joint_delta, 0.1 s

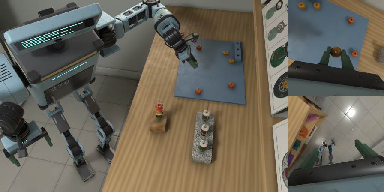R joints 4 133 39 113 127 -81 43, 431 -291 243, 0 0 -100, 0 -100 0, 110. L joints 122 102 -89 129 -122 85 76, 392 560 121, 38 43 -82, 75 -66 0, 31. Torso joints 383. Base. Camera 1048 -246 1055, -53 38 -76, 62 78 -4

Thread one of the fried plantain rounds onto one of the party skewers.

L508413538478526550511492 B500500500
